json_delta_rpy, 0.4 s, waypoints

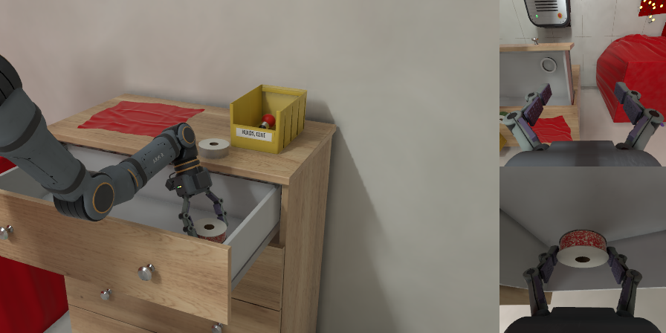R 529 -355 851, -17 -43 -89, 93 -37 0, 82. L 402 338 1184, 0 0 -100, 0 100 0, 106. Camera -483 -883 1512, 85 35 -40, 39 -92 2

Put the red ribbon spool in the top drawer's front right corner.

{"right": {"position": {"x": -45.9, "y": -8.8, "z": -29.2}, "rotation": {"roll": -1.5, "pitch": 0.6, "yaw": -16.8}, "grip": 0.72}, "left": {"position": {"x": -0.1, "y": -0.2, "z": 0.1}, "rotation": {"roll": 0.0, "pitch": -0.1, "yaw": 0.0}}}
